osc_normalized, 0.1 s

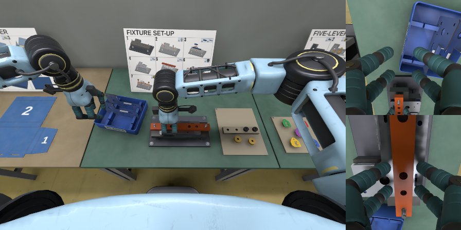R 380 12 95, 0 -4 -100, -100 1 0, 32, tips 18 -24 131, 19 25 131, -19 24 131, -19 -24 131. L 393 272 178, 1 0 -100, 100 0 1, 25, tips 19 20 131, 19 -20 131, -19 -20 131, -19 21 131. Base. Head 0 58. Camera 122 2 590, 53 0 -85, 0 -100 0

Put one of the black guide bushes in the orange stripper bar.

[0.007, -0.081, 0.038, 0.014, -0.007, -0.021, 0.41, 0.000, 0.000, 0.000, 0.000, 0.000, 0.000, 0.000, 0.000, 0.000, 0.000, -0.006, 0.000, 0.000, 0.000, 0.000, 0.000, 0.000, 0.000, 0.55, 0.000, 0.000, 0.000, 0.000, 0.000, 0.000, 0.000, 0.000, 0.000, 0.000, 0.000, 0.000, 0.000, 0.000, 0.000, 0.000, 0.000]
